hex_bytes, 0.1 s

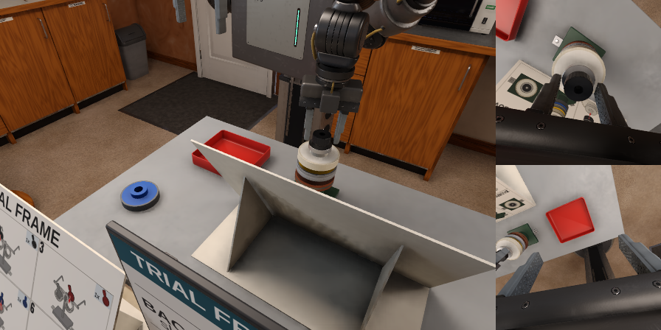R -98 183 698, 0 100 0, -76 0 65, 110. L 160 371 559, 0 100 0, 98 0 -22, 50. Camera 553, 1 63 78, 100 -1 0

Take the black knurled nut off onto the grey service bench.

8008008008008008000007FF8007FB800800800E93
